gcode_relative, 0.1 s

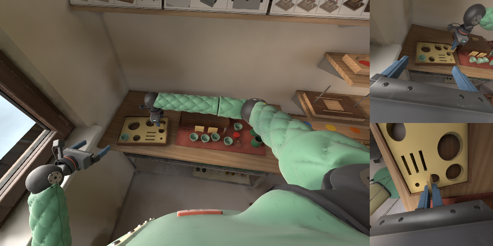R 728 20 113, 0 0 -100, 97 -26 0, 7. L 532 297 286, 78 -37 -50, -43 -90 0, 110. Base. Head -13 52. Camera 133 -16 865, 59 -14 -79, -22 -97 0

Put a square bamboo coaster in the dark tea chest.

T1 G91 G1 X1.3 Y15.3 Z-1.7 A0.0 B0.0 C0.0 S4.8
T2 G91 G1 X0.1 Y0.5 Z-0.2
